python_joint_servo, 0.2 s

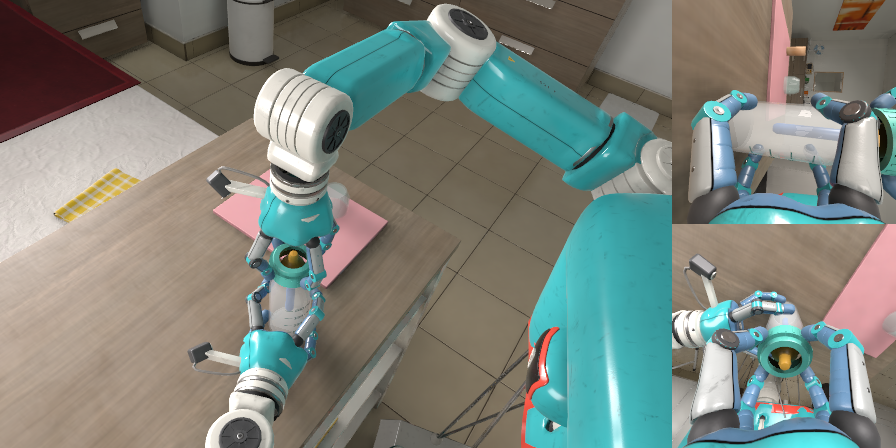R joints 111 33 -73 84 106 -95 -157, 470 -24 151, 0 0 -100, -60 -80 0, 52, tips 0 -32 123, 33 0 123, 0 34 123, -32 0 123. L joints 71 51 -76 108 -16 9 -47, 468 -23 53, 14 -97 -19, 71 -3 70, 76, tips 0 46 123, 45 0 123, 0 -44 123, -43 0 123. Torso joints 251. Base. Camera 354 313 611, 14 -67 -73, -94 -32 12
right.servo_j([1.946, 0.579, -1.275, 1.462, 1.857, -1.658, -2.748])
right.gripper.move(0.052)
right.move_thumb(0.000, -0.032, 0.123)
right.move_index(0.033, 0.000, 0.123)
right.move_middle(0.000, 0.034, 0.123)
right.move_ring(-0.032, 0.000, 0.123)
left.servo_j([1.244, 0.885, -1.325, 1.880, -0.284, 0.154, -0.825])
left.gripper.move(0.076)
left.move_thumb(0.000, 0.046, 0.123)
left.move_index(0.045, 0.000, 0.123)
left.move_middle(0.000, -0.044, 0.123)
left.move_ring(-0.043, 0.000, 0.123)
torso.move(0.251)
base.move(0.000, 0.000, 0.000)

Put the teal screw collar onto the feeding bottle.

right.servo_j([1.934, 0.579, -1.278, 1.472, 1.848, -1.649, -2.743])
right.gripper.move(0.038)
right.move_thumb(0.000, -0.022, 0.120)
right.move_index(0.019, 0.000, 0.119)
right.move_middle(0.000, 0.020, 0.119)
right.move_ring(-0.018, 0.000, 0.119)
left.servo_j([1.242, 0.883, -1.322, 1.879, -0.284, 0.155, -0.826])
left.gripper.move(0.061)
left.move_thumb(0.001, 0.029, 0.121)
left.move_index(0.011, -0.007, 0.113)
left.move_middle(0.010, -0.010, 0.112)
left.move_ring(-0.019, -0.007, 0.116)
